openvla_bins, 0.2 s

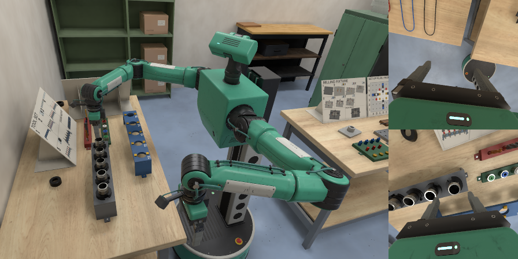R -475 6 1278, -8 83 56, -23 -56 80, 72. L -15 277 760, -9 82 56, -34 -55 76, 110. Base. Camera 960, 9 -83 -56

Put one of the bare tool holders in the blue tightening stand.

127 135 133 128 128 130 167 128 128 128 128 128 128 255 128 128 128
